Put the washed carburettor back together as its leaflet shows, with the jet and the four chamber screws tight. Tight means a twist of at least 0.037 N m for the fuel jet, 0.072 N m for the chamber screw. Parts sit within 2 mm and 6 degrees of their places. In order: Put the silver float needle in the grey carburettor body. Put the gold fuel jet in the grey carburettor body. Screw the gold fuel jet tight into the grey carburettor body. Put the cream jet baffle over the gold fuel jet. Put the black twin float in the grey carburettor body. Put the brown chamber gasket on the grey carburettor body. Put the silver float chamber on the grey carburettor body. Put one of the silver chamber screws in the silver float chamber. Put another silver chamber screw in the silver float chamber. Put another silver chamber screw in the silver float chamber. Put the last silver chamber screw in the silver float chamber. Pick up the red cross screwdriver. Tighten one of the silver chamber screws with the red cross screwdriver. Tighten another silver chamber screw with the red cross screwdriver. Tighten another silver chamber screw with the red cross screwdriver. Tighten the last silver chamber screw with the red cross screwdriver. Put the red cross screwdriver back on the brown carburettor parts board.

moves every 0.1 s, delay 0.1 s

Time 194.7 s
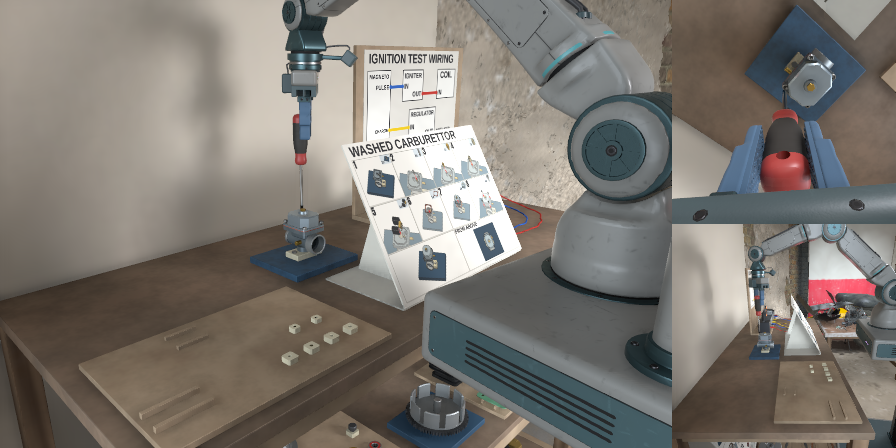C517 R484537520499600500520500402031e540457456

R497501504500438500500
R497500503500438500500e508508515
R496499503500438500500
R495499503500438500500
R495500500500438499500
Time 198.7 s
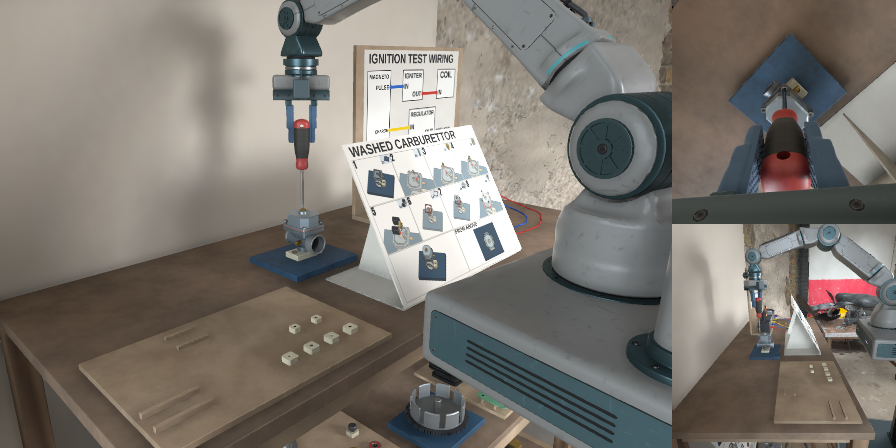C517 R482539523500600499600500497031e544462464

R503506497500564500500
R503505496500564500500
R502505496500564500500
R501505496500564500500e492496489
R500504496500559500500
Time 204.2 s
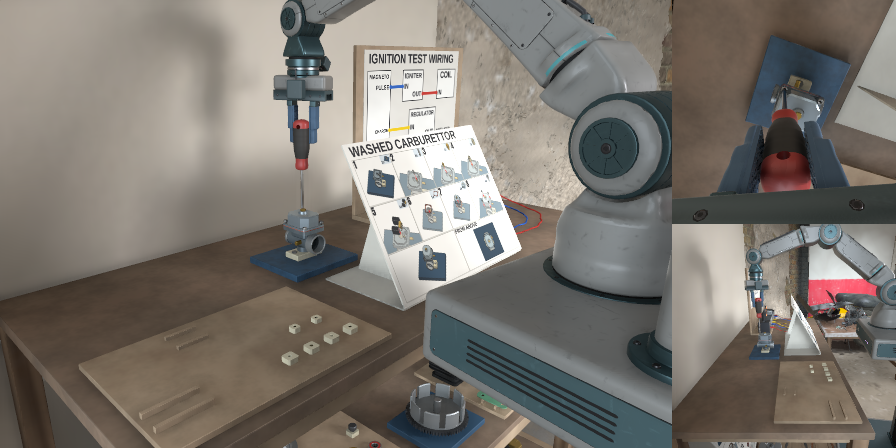C517 R483539522499600499584500446031e541460460

R502508497500564500500
R500508496500564500500
R499506496500560499500e491497488
R499500497500539500500
R499495499500513500500
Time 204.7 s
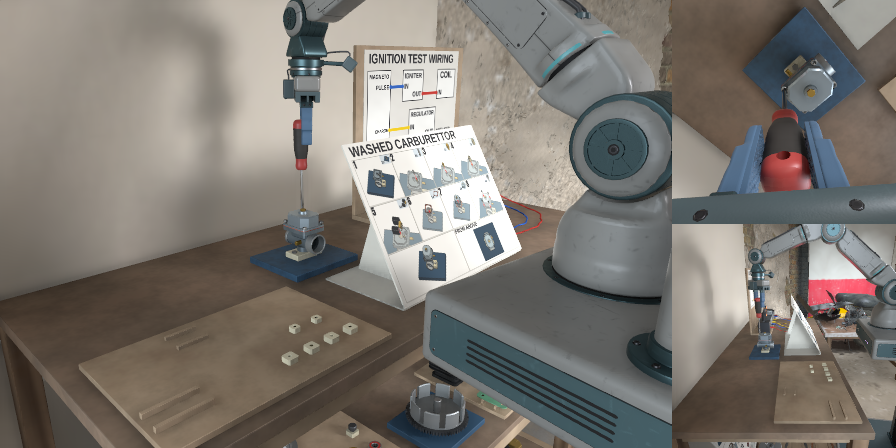C517 R484539520499600500502500400031e537457455

R499493502500480500500
R499494504500454500500
R499498505500441500500
R499500505500438500500
R497500504500438500500
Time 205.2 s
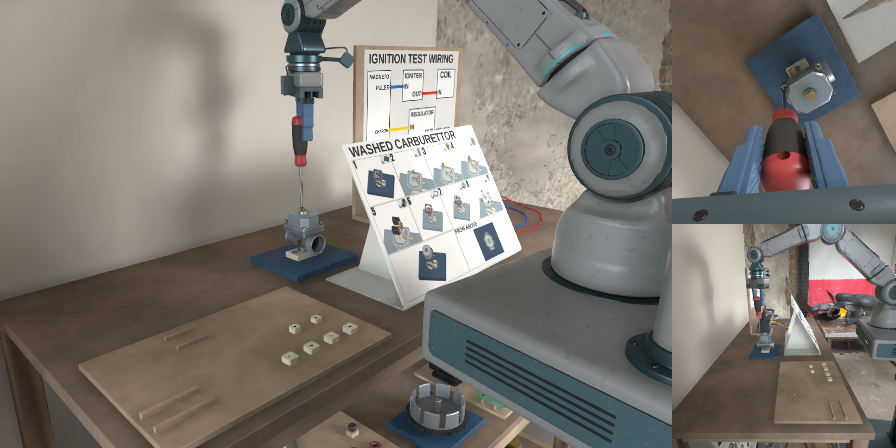C517 R483538521500600499550500413031e540458458

R496500503500437500500
R495500503500437500500
R496500501500438500500e508508513
R495500500500438500500
R495500499500438500500
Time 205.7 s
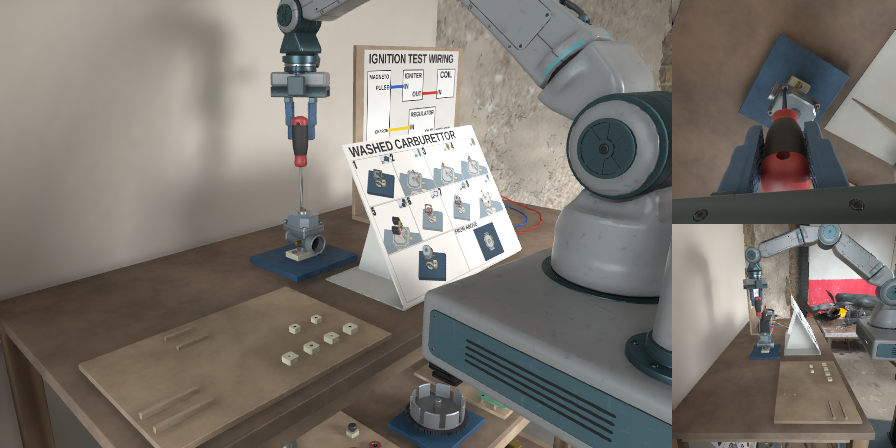C517 R481538523501600499600499494031e542461463

R495500497500437500500
R496500496500438500500
R497499496500438500500
R498500496500438500500
R499500495500437500500
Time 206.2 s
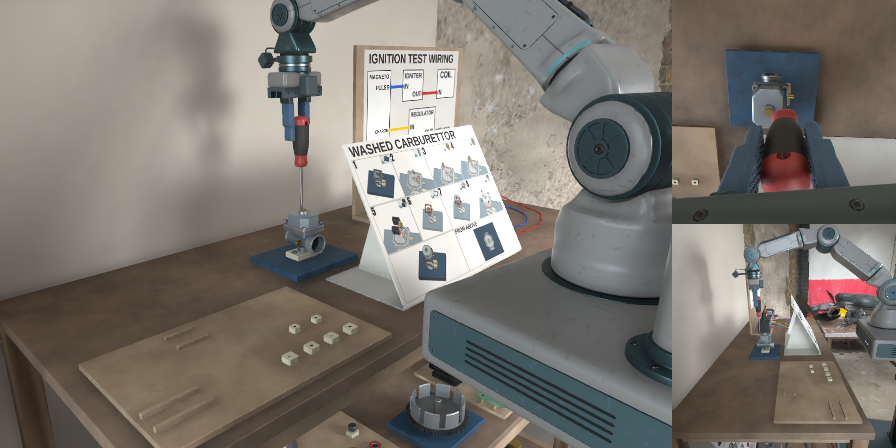C517 R479538522501600500542499591031e546464467

R500500494500437499500e511502508
R501500494500438499500
R502501495500438500500
R503501496500438500500
R504500496500437500500
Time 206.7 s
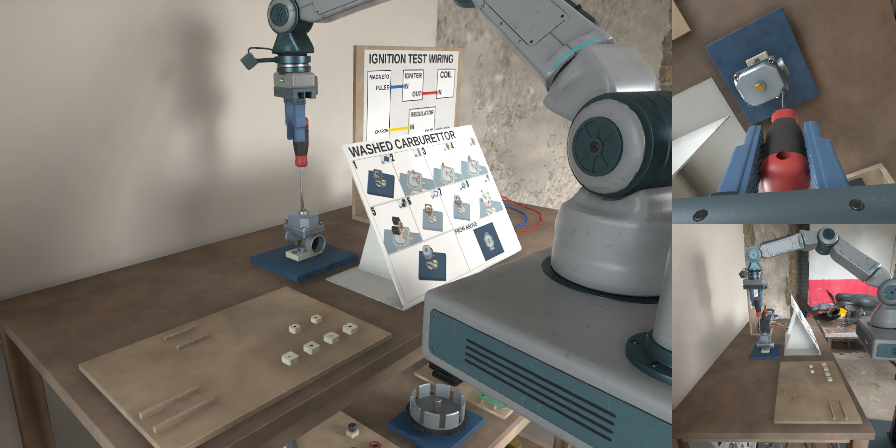C517 R478538519501600501447500585031e550465470

R505500497500437500500
R505501498500442500500
R504505499500462500500e511506508
R502508500
R501507500500497500500
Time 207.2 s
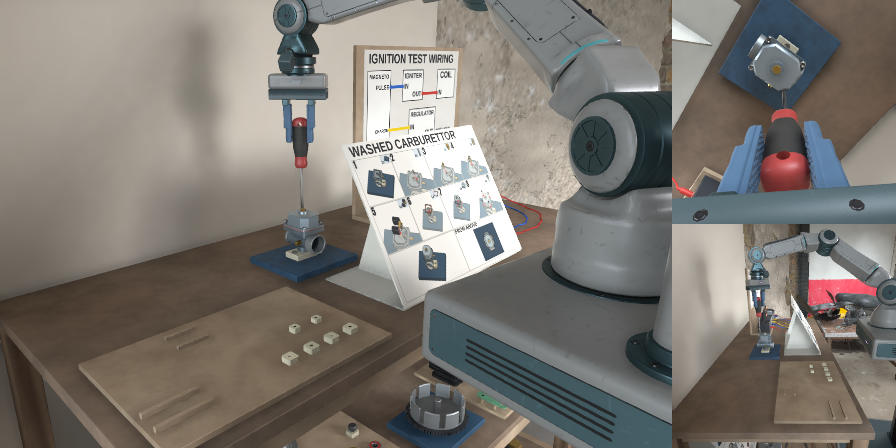C517 R481539517500600502400500504031e557466474

hold
hold
hold
R498506501499525500500
R496507501499549500500
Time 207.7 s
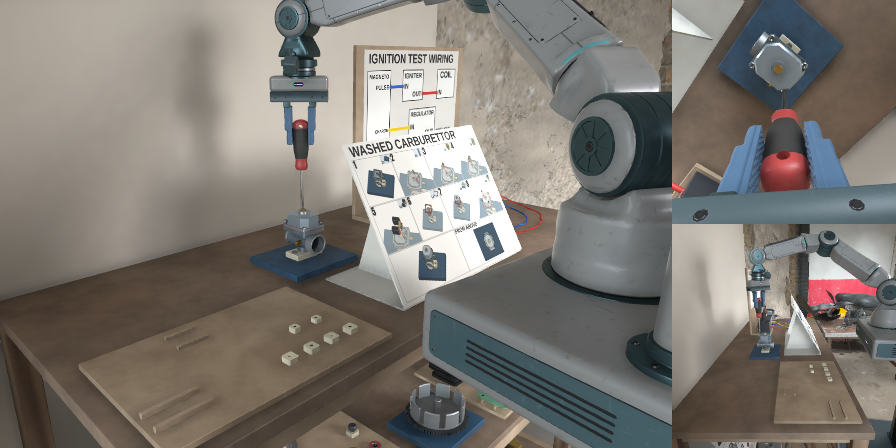C517 R481539517499600502400499501031e557467474

R495507502499563500500
R495507503499564499500
R496507505499564500500
R497507505499563500500e487503496
R498507505499564500500e489503497
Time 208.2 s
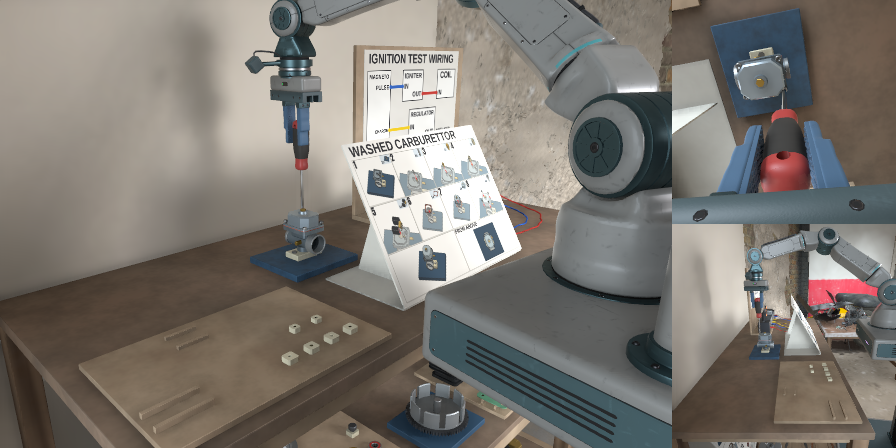C517 R479539519500600502444499583031e550465470

R499507505499564500500
R500507506499564500500
R501507505500564500500
R502506505500564500500
R503507504500563500500
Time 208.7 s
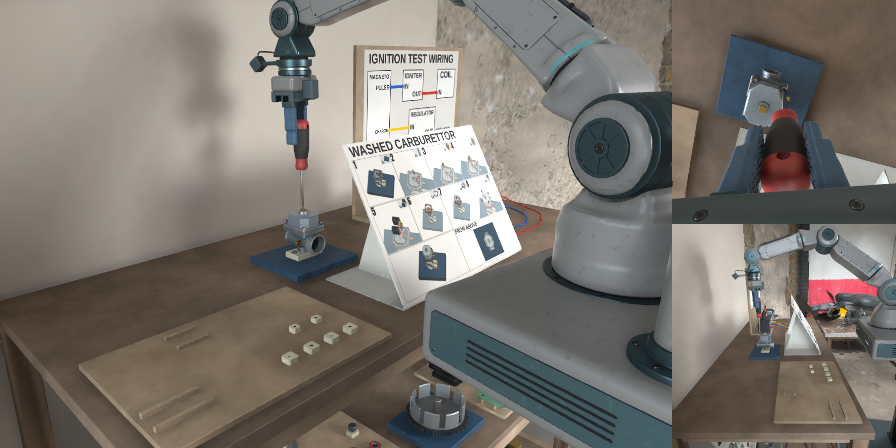C517 R479539522501600500549499587031e545465467

R504507503500563501500
R504507502500564500500
R504507501500564500500e496495493
R504507500500564500500
R504508499500564501500
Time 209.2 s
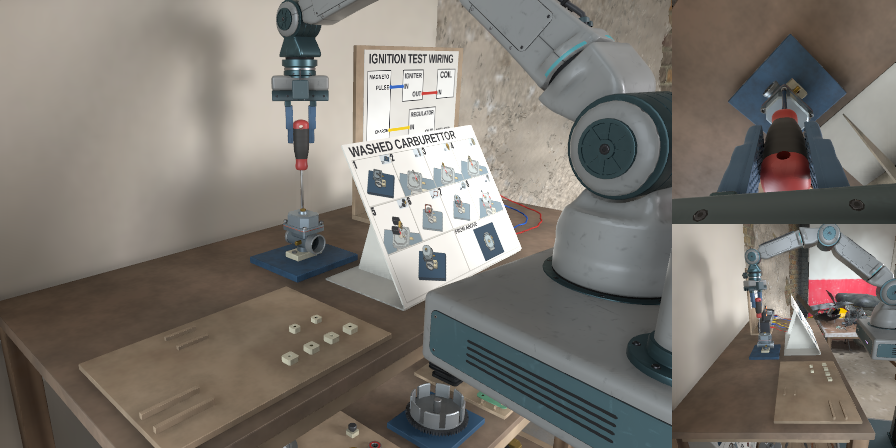C517 R482539523501600499600499497031e542462463

R503508498500564500500
R502508497500564500500
R502507496500564500500
R501507495500564500500
R500506495500560500500
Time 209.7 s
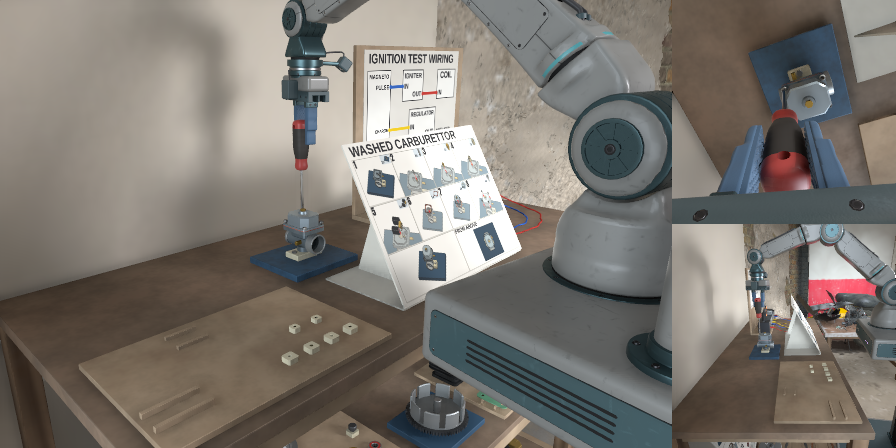C517 R484540521499600499543500410031e539458457

R499500497500539500500
R499493499500513500500
R499492502500480500500
R499494504500454500500
R499499505500441500500e511505515
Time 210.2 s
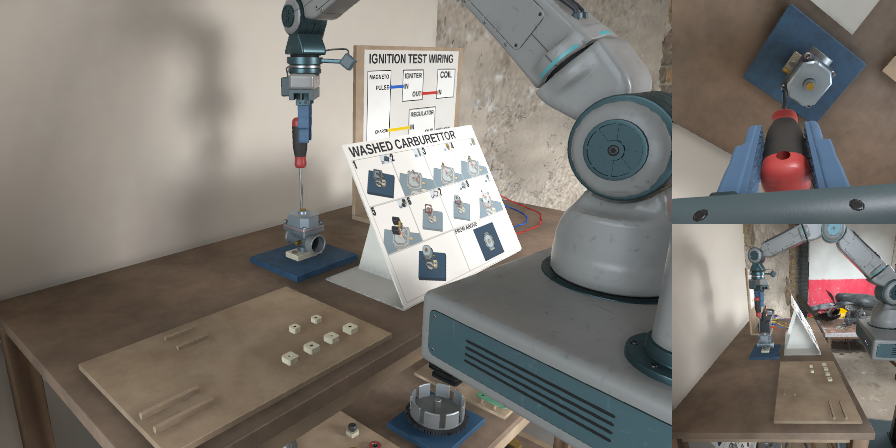C517 R484538520499600500509500400031e538457454

R497500505500438500500e511506516
R497500504500438500500
R495500503500437500500
R494501503500437500500
R495501502500438500500
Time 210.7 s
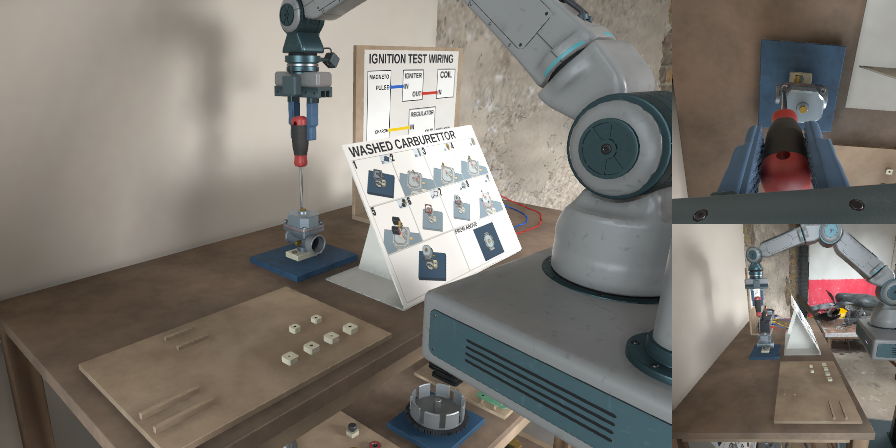C517 R482538523500600499593500462031e542461462

R496501500500438500500
R495500499500438500500
R495500498500438500500
R495500497500438500500
R497500496500437500500e508504508
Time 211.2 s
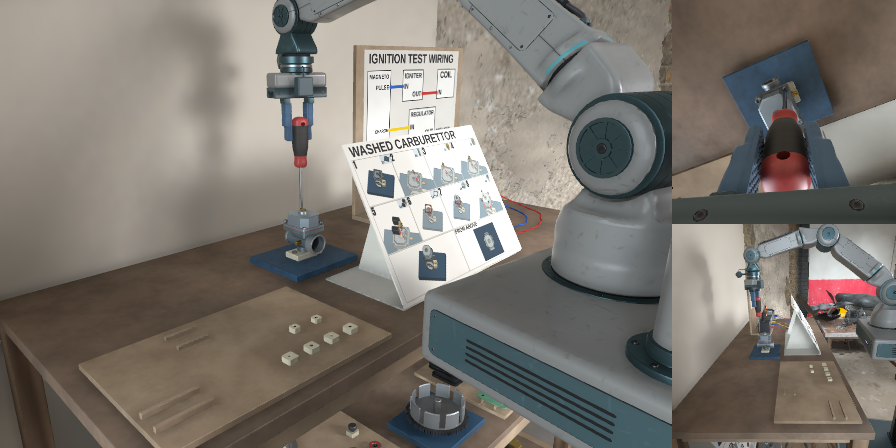C517 R479538523501600499583500556031e543463465

R498500495500437500500e509504508
R499500495500438500500e510503507
R499500494500438500500e510501506
R501500494500438500500e511500506
R503500495500437500500e513500507
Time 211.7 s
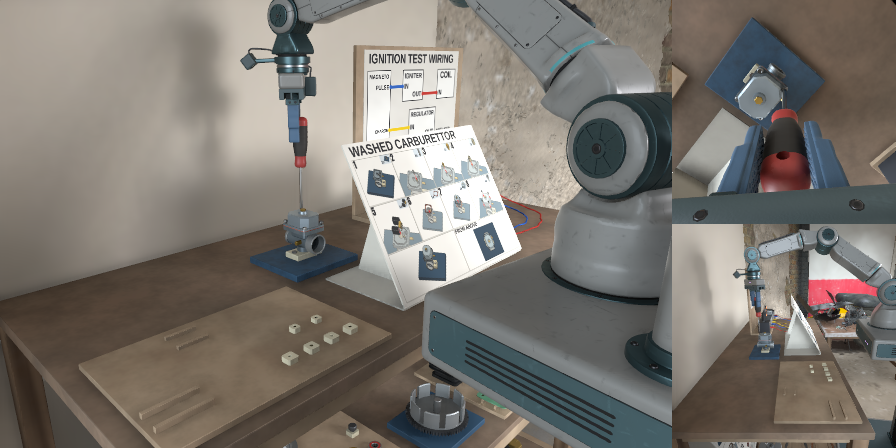C517 R478538520501600501488499599031e548465469

R504500495500437500500e514501507
R505500496500438500500e514502508
R505500497500438500500e514503508
R505501499500442500500e514505509
R504505499500462500500
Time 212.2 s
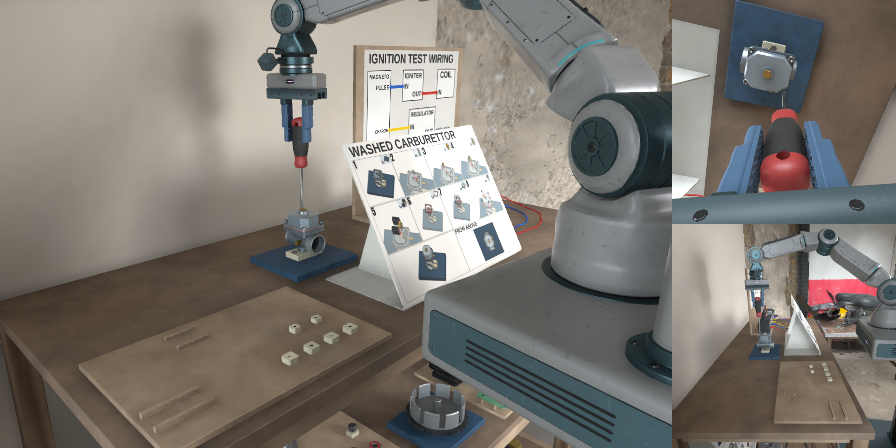C517 R480538518500600501406499535031e554466473

R502509499500484500500
R501508499
hold
hold
R500506501
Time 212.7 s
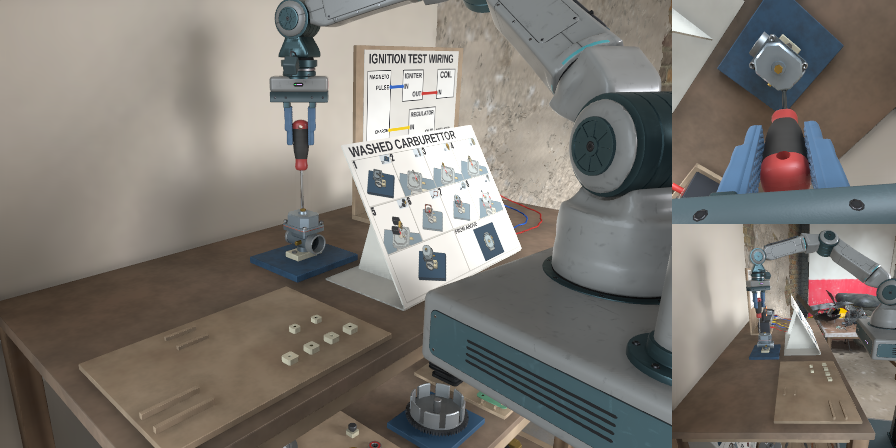C517 R481540517499600502400499501031e557466474

hold
R499507501500514500500
R496508501500537500500
R495508502499555500500
R494508504499562500500
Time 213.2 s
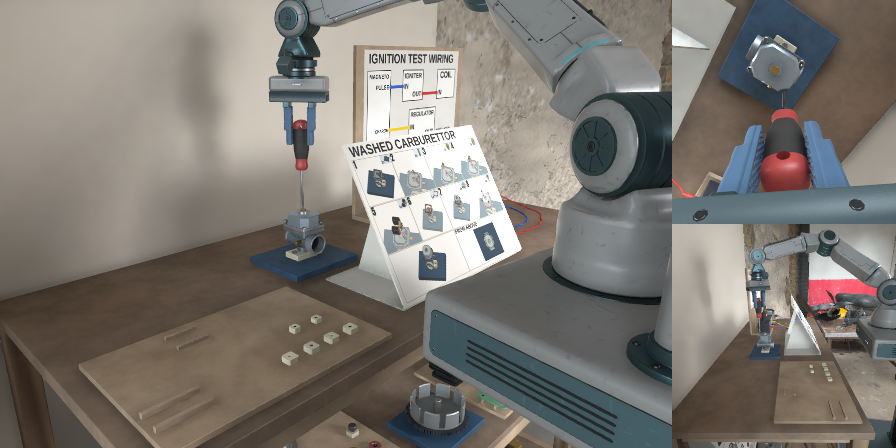C517 R480540518499600502403499522031e555466473

R495508504499564500500
R496508505500564500500
R497508505500564500500e488502496
R498508506500564500500
R499508507499564501500
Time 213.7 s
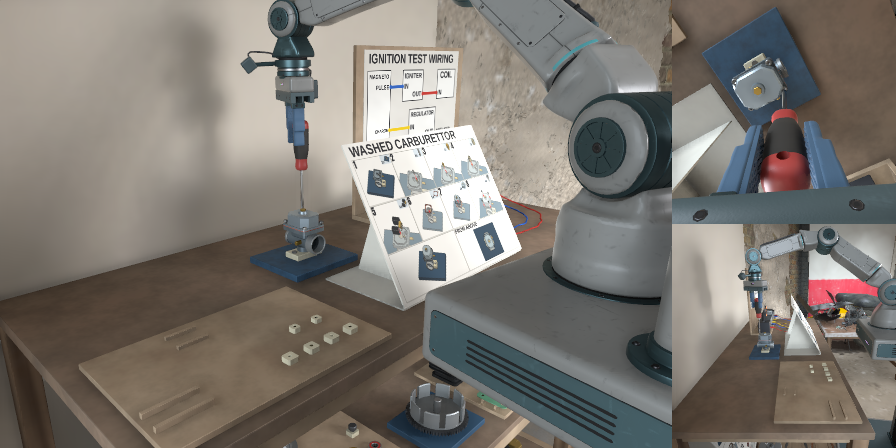C517 R478540520501600501474499597031e548465469

R500508507500564501500
R501508505500563500500
R502508504500563500500
R503508504500564501500
R503508502500564501500
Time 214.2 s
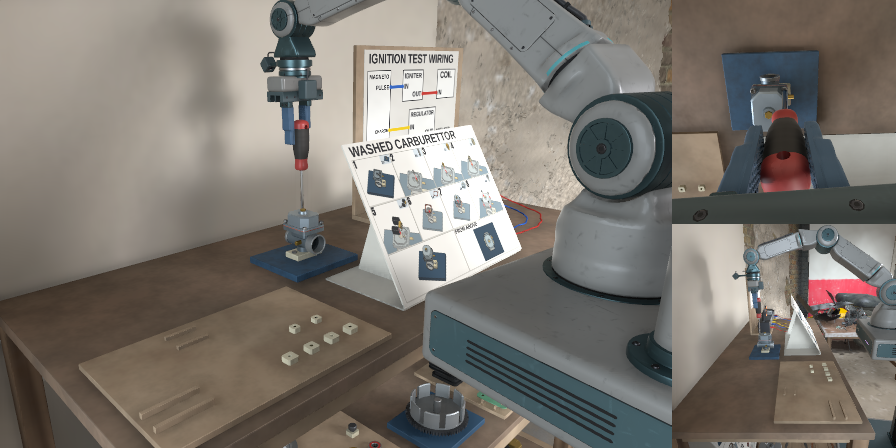C517 R480540523501600500574499568031e543465466

R503507501500564500500
R503507500500564500500e496494492
R504507499500564501500e497493491
R504507498501564501500e496492489
R503508497500564500500
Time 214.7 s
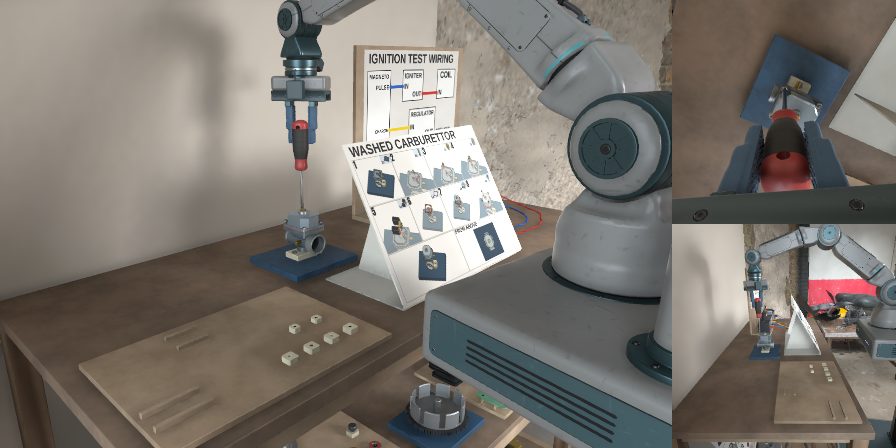C517 R483540523500600499589500455031e541461460

R502508497500564500500
R501508496500564500500
R501508496500564500500
R499505497500550500500
R499498498501527500500
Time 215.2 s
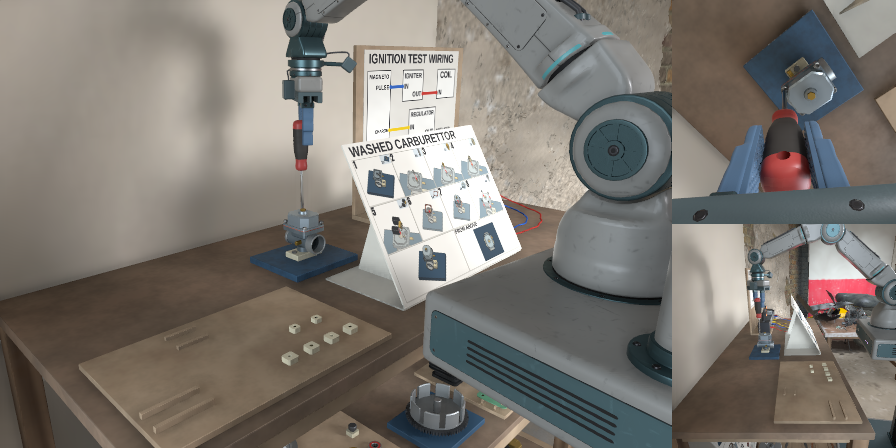C517 R484540520499600499502499400031e536458454

R498495501501497500500
R499494503500469500500
R499497505500450500500
R499499505500443500500
R497500504500442500500
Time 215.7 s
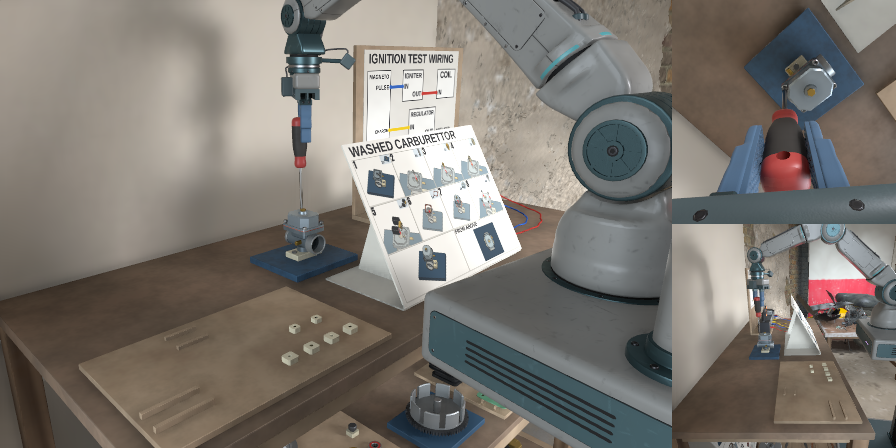C517 R483538521499600500527500404031e538458455

R497500503500442500500e510506514
R497500503500442500500
R496499503500443500500
R495499501500443500500
R495500499500442500500
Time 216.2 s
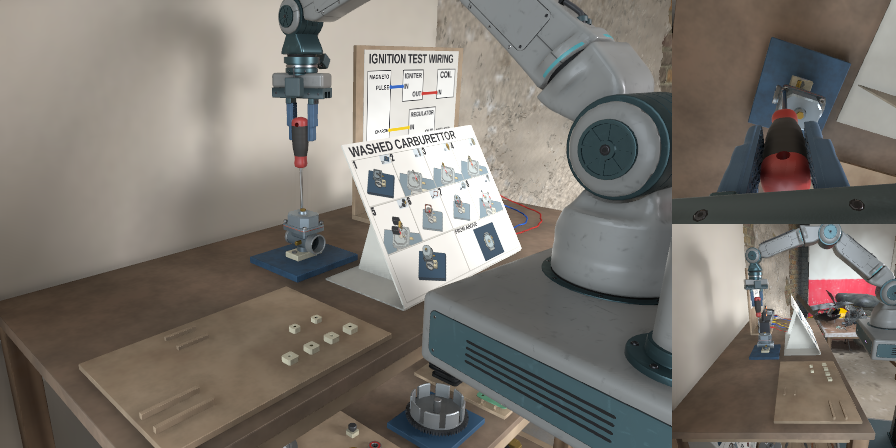C517 R482538523500600500598500482031e542462462

R495500499500442500500
R496500498500442500500
R496500497500442499500
R497500496500442499500
R498500495500443500500
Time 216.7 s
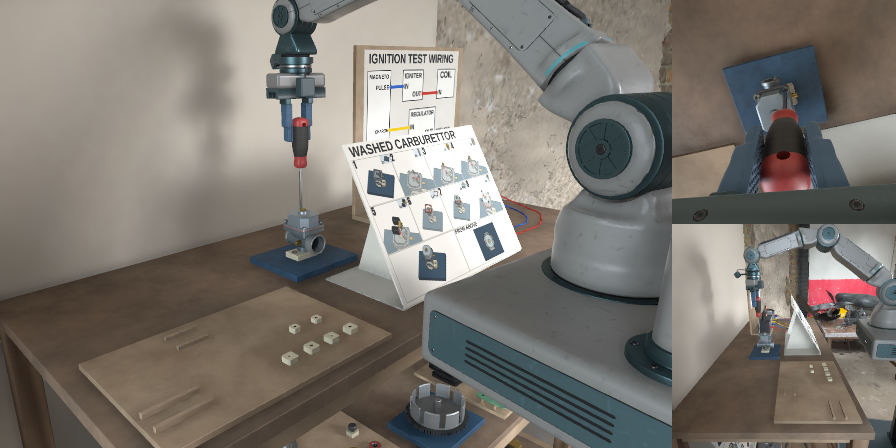C517 R479538523501600500574499567031e544464465

R499500495500443500500e510502508
R500503496500454500500
R500508498500475500500
R500510499
hold
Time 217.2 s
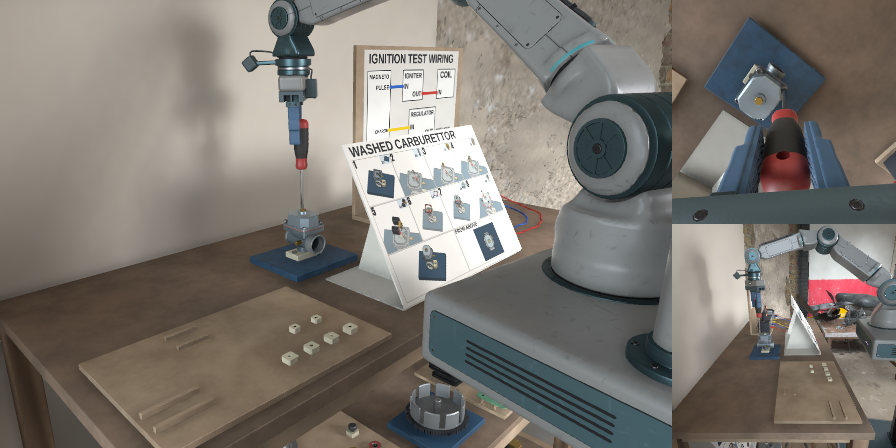C517 R478539521501600501502499600031e547465468

hold
hold
R500507503499525500500
R500507504499549500500
R501507505499563500500
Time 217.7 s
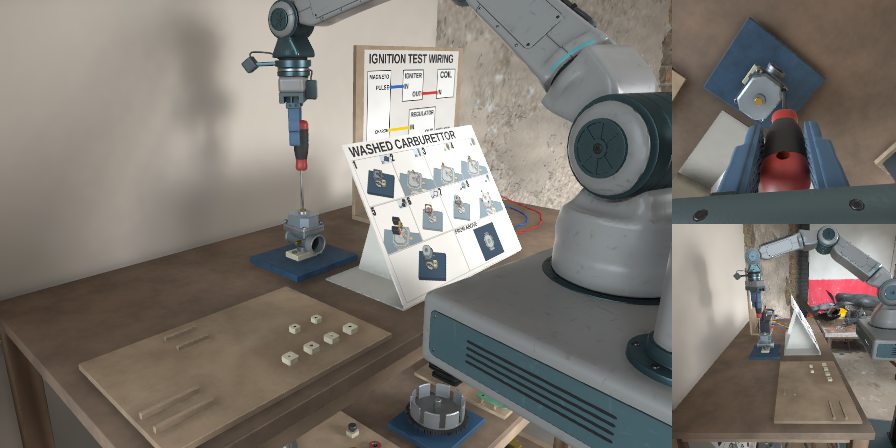C517 R479540521501600501522499598031e545465467

R503506504500564500500
R504506503500564500500
R504506502500564500500
R504506501500564500500
R504506500500564500500
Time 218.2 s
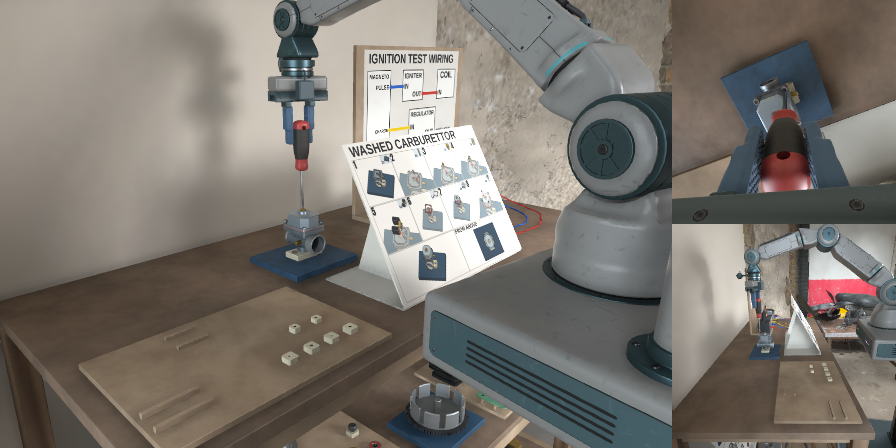C517 R481540523501600500593499536031e542463464

R505507499500564501500e497493492
R505507498500564501500
R504506497500564501500
R502506497499564500500
R501506496499564500500
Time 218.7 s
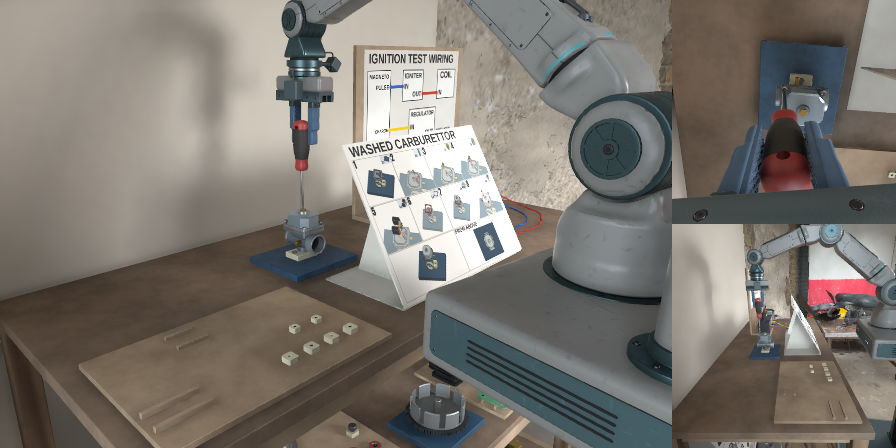C517 R483540522499600500575501434031e540459459

R500506496500561500500
R500506496500548500500
R499500502500489500500
hold
hold
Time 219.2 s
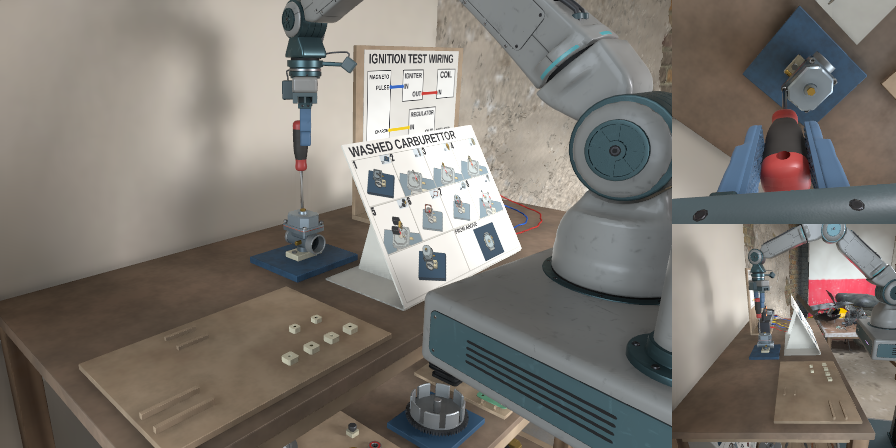C517 R484540520500600500516500401031e537458454

hold
hold
R499496501500497500500
R499491502500492501500
R499485501501480501500
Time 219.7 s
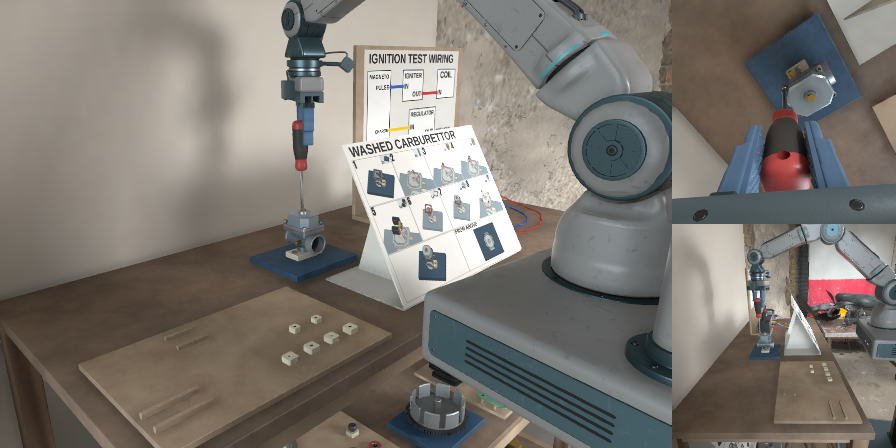C517 R484540521500600499531499405031e537458455

R498478501501467501500
R497476501500455501500
R494483502499448500500
R493488500500444499500
R493492496500443500500
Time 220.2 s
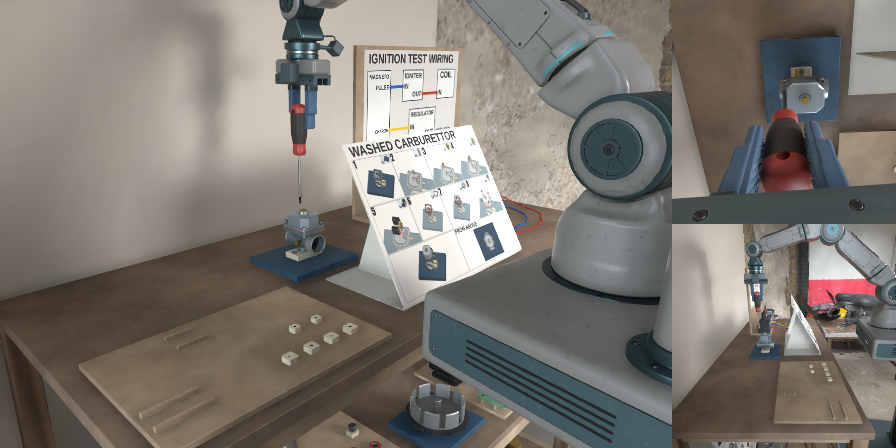C517 R482531522499600499580500440031e540458458

R492496495500446500500
R491499496500450500500
R491500495500454500500
R492500493500456500500e503504506
R492500492500453500500
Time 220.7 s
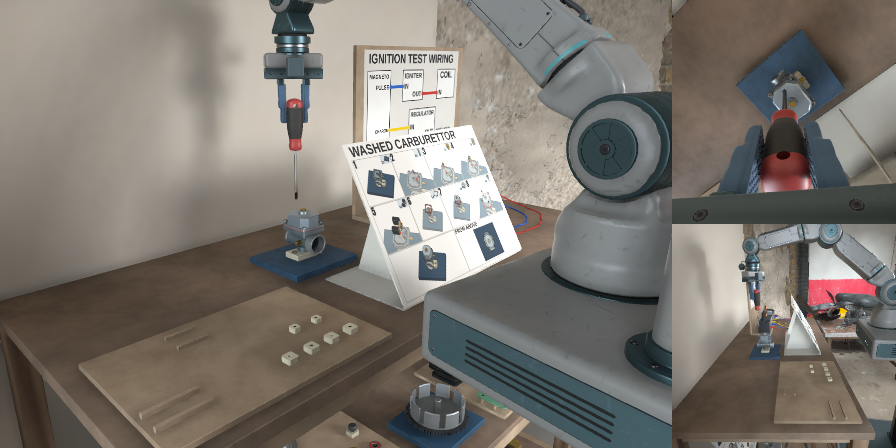C517 R477529520500600499594500534031e541461461

R492500491500449500500
R492499490500452500500
R493499491500457500500
R494500491500455500500
R494501491500449500500
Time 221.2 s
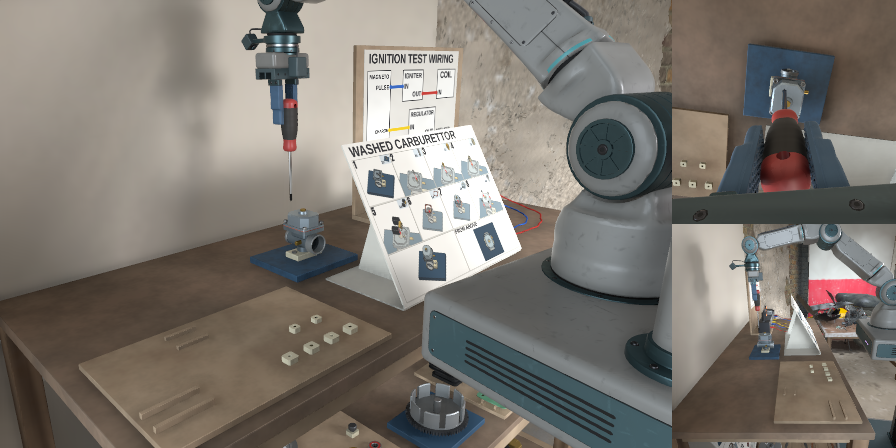C517 R473529516501600500540500592031e542461462

R495503491501445500500
R496505492501444500500
R498508494500447499500
R500510495500453499500e508504509
R500510496500465500500
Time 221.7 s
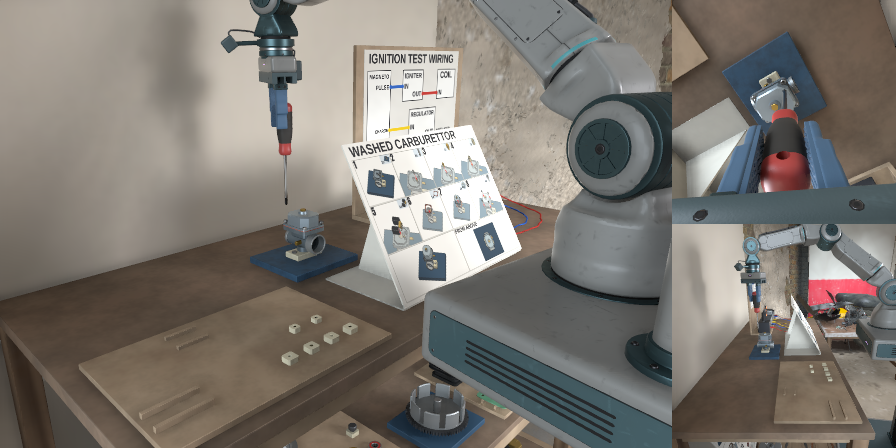C517 R471531512501600501449499586031e545462465

R501506498500478501500
R500502499500490500500
R499500499500496500500
hold
hold
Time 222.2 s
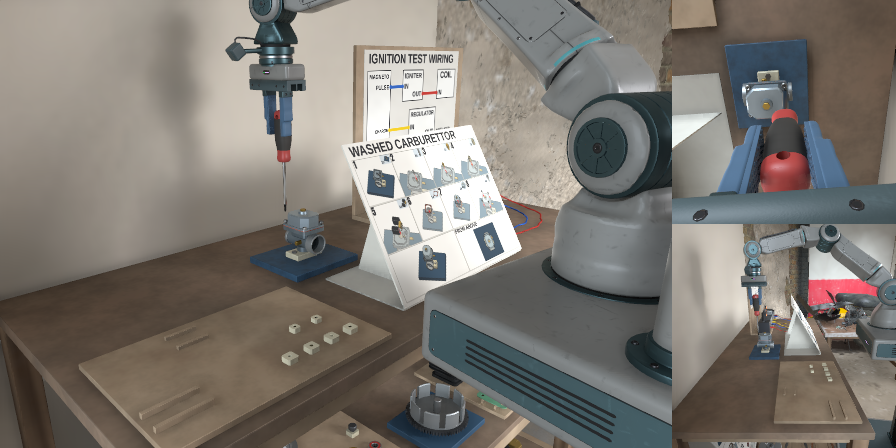C517 R471534511500600501427499568031e546463466

hold
R500503500500501500500
R500507500
R500509500500501500500
R500509500
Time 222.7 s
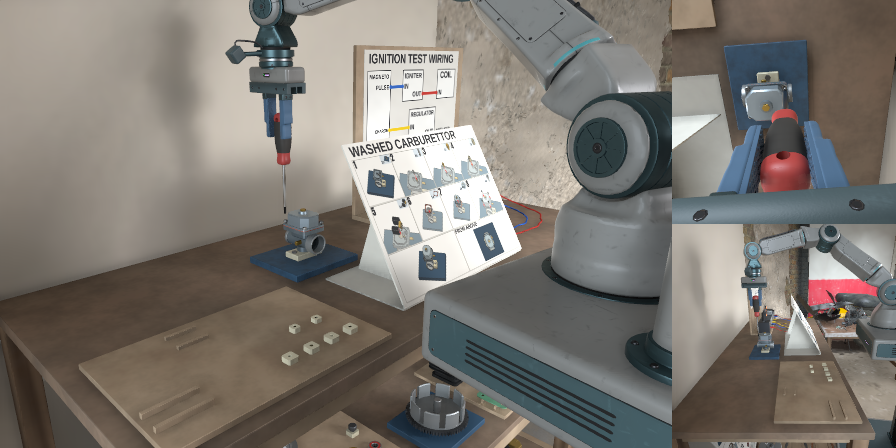C517 R471536511500600501428499569031e546463467

R500510500
R500511500500504500500
R500508501500523500500
R499506502500543500500
R498507504500554500500
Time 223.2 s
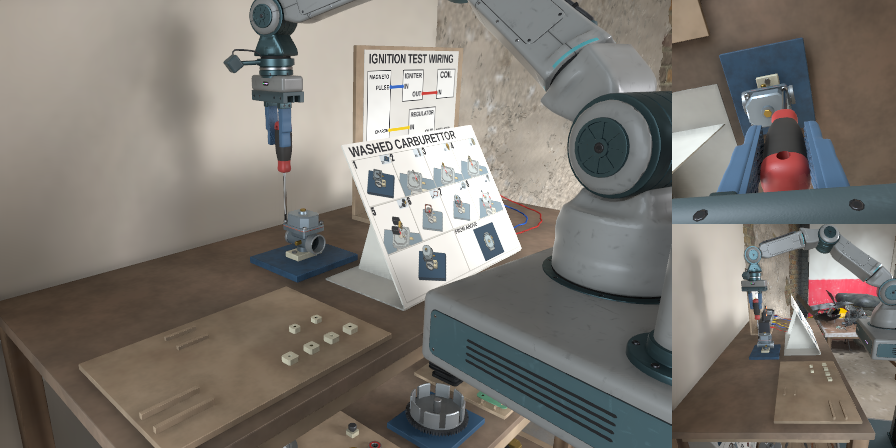C517 R471539511500600502443498582031e545464467

R499507505499557500500
R500507505499558500500
R501507504499558500500
R502507504499557500500
R503507504499557500500
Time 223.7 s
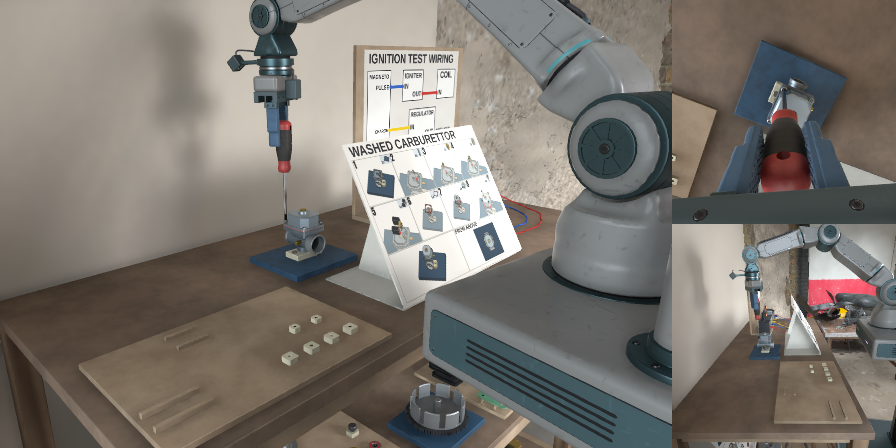C517 R471539513501600501537499593031e540463463

R503507504499558500500e496500497
R504507503499558500500
R504507502499557500500
R505507501500557500500
R504507500500558500500
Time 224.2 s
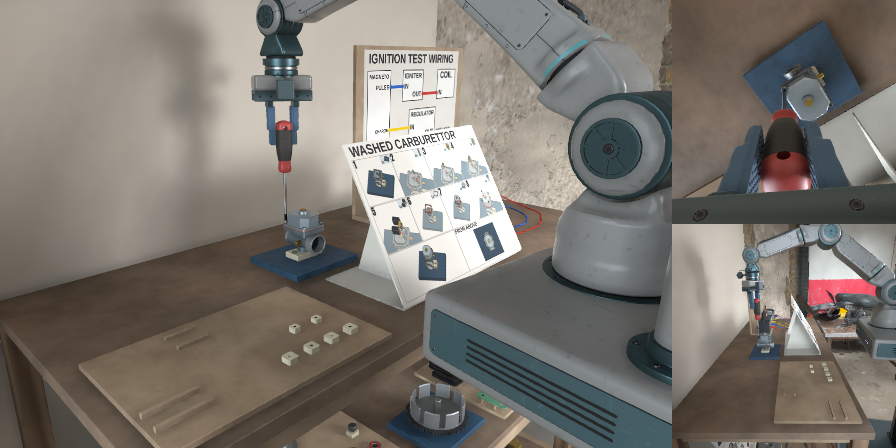C517 R473539515500600499598500519031e538462460

R504507499500558500500
R504507498499558500500
R504507498499557500500
R503507497500557500500
R501507496500558500500
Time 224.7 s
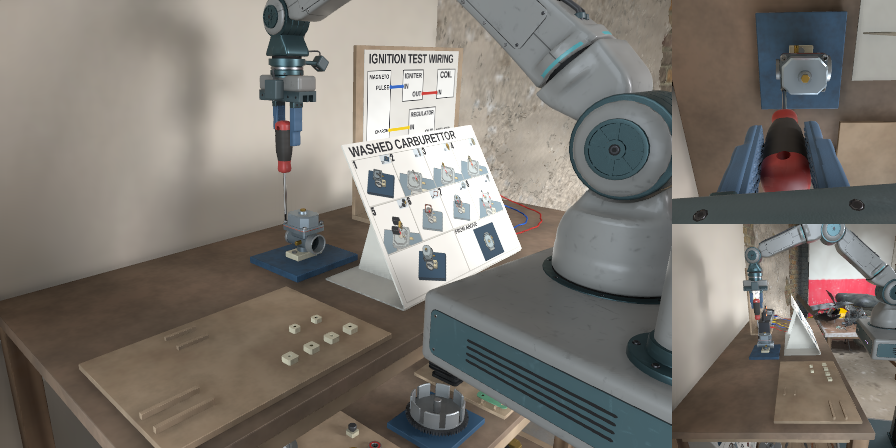C517 R476539513499600499562500422031e535458453

R500507496500558500500
R499506496500554500500
R499500498500535500500
R499494500500511500500
R499493502500479500500
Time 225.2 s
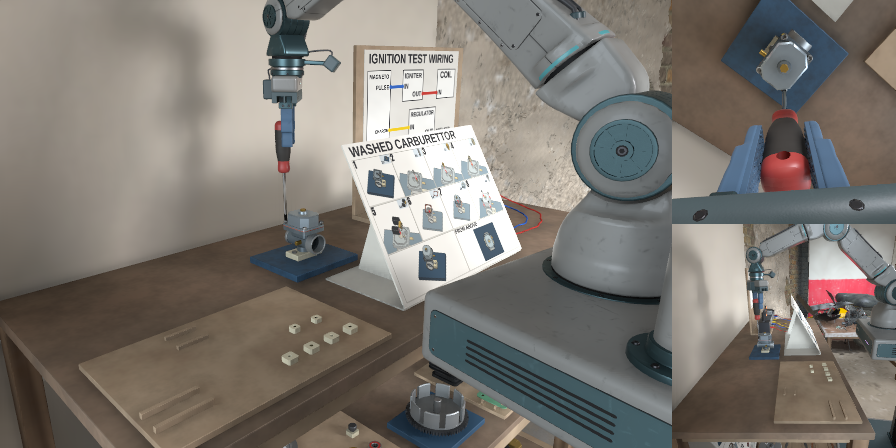C517 R476539512499600500497500400031e532457448

R500494504500454501500e511501512
R500498505500441500500e512503516
R498499505500438500500
R496499503500438500500
R495500502500438500500
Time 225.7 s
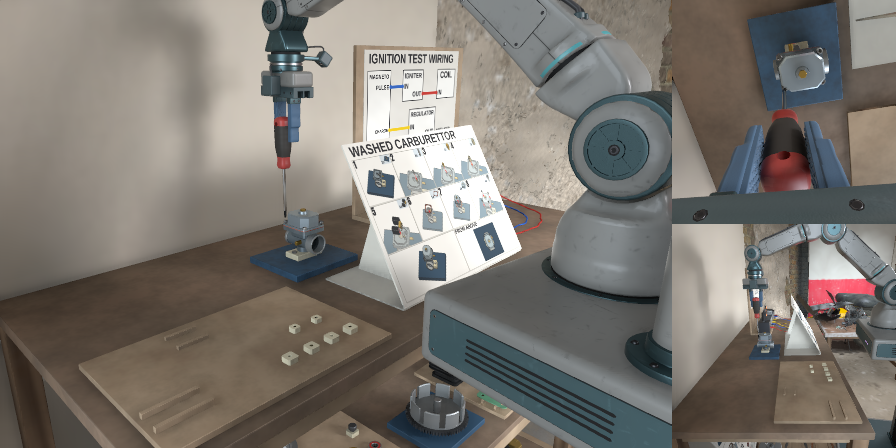C517 R475537514500600499580500440031e536458454

R496501502500438500500
R496501501500437500500
R495500500500437500500
R495500499500438500500
R496500498500438500500
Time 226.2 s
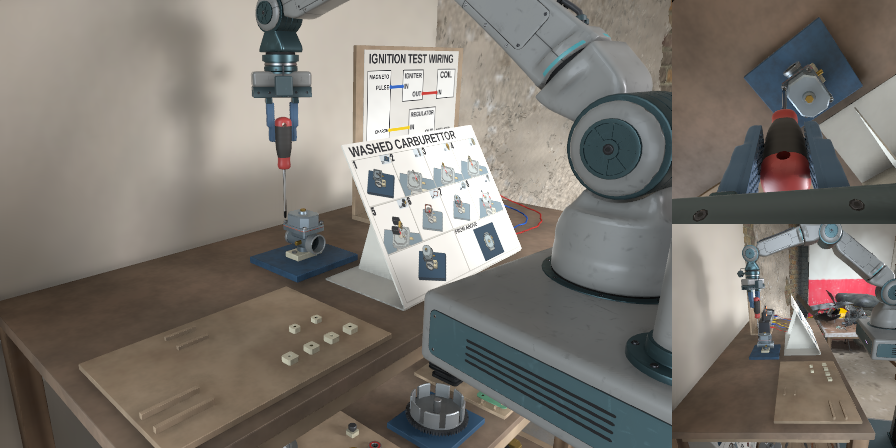C517 R473537515500600499594500533031e538461459

R497500496500438499500
R498500495500438499500
R498500495500437500500e509503509
R499500495500437500500e511502509
R500500495500438500500
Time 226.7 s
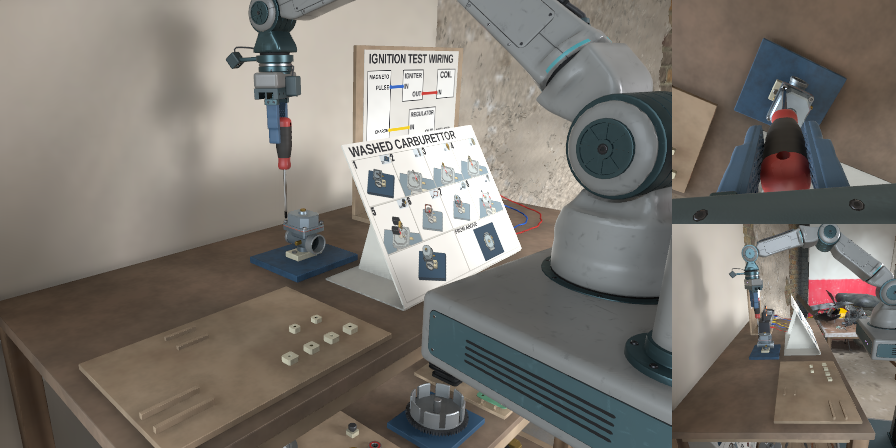C517 R471538513501600501514499599031e541463463

R501500495500438500500
R502500495500438500500
R504500496500437500500
R504500496500437500500
R504500498500438500500
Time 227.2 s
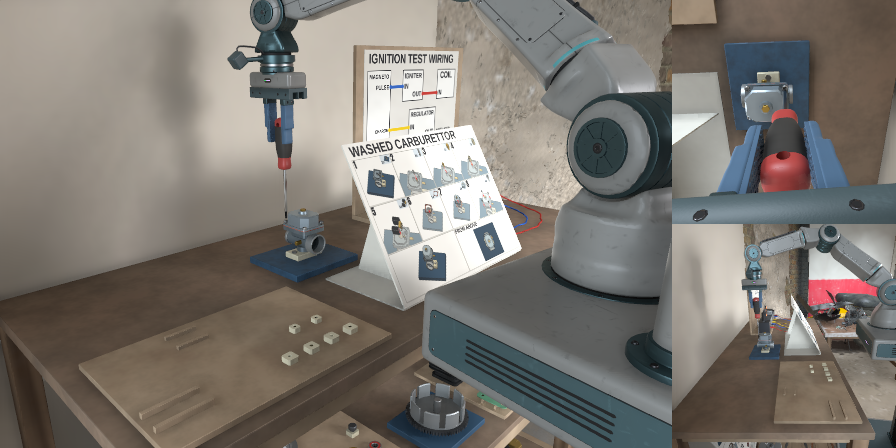C517 R471538510500600501418499558031e546463466

R505500499500442500500e514505511
R504505500500462500500
R502509500500484500500
R500508500
R500505500
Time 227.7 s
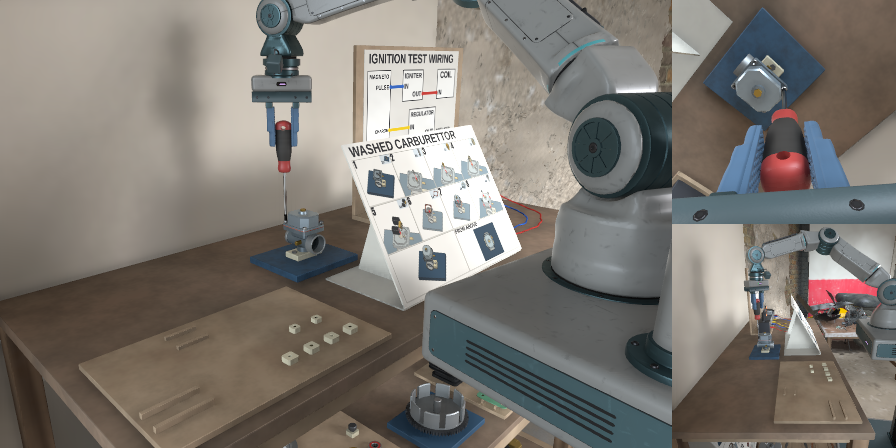C517 R473539510499600501400499494031e551465471

hold
hold
R498506501500525500500
R496507502500549500500
R495507503500562499500
R495507504500563499500
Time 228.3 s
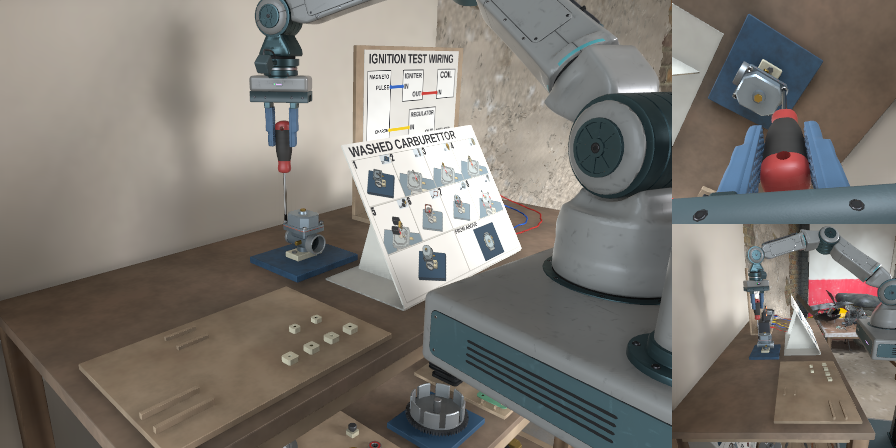C517 R472539510499600502403499525031e549464469

R496507505500564500500
R497507505500564500500
R498506506500564500500e489502495
R499506506500564500500e491501496
R500506505500564500500
